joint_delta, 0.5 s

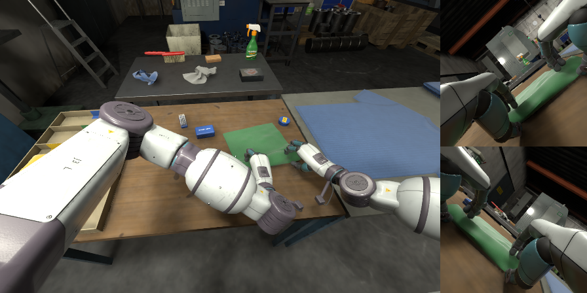R joints 26 83 -42 126 -46 -31 109, 585 -350 836, 58 9 -81, 76 31 57, 32, tips 22 30 153, 30 83 155, 6 83 155. L joints 100 3 -119 115 2 -114 115, 559 -171 835, 58 10 -81, -82 5 -58, 33, tips 22 -31 153, 30 -84 155, 6 -85 155. Torso joints 454. Base. Head -6 50. Camera 205 -8 1407, 63 -6 -77, -10 -100 0

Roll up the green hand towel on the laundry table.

R491493502496469489521483t499508500i500490500m500490500 L449521533493425495439483t500491500i500511500m500510500 B500500500
